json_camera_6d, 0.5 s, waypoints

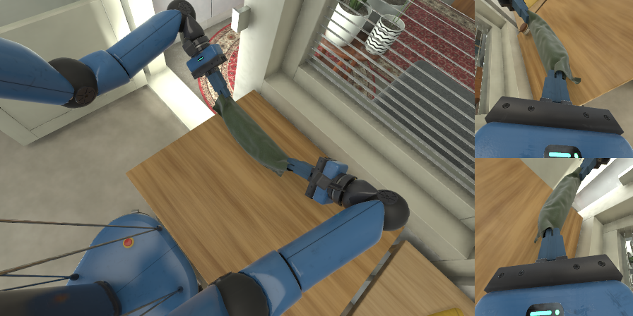R 141 15 605, -59 -37 72, 28 -93 -24, 2. L -36 -182 678, 49 83 26, -82 33 46, 2. Base. Camera 679, 9 -43 -90
{"right": {"position": [0.141, 0.015, 0.605], "rotation": [-0.755, -0.054, -0.653, 0.278, -0.929, -0.244], "gripper": 0.002}, "left": {"position": [-0.036, -0.182, 0.678], "rotation": [-0.301, 0.439, -0.847, -0.820, 0.335, 0.465], "gripper": 0.002}, "base": [0.000, 0.000, 0.000]}

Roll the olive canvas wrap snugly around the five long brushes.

{"right": {"position": [0.135, 0.027, 0.618], "rotation": [-0.755, -0.056, -0.653, 0.278, -0.929, -0.243], "gripper": 0.000}, "left": {"position": [-0.043, -0.171, 0.693], "rotation": [-0.299, 0.440, -0.847, -0.820, 0.335, 0.464], "gripper": 0.003}, "base": [0.000, 0.000, 0.000]}
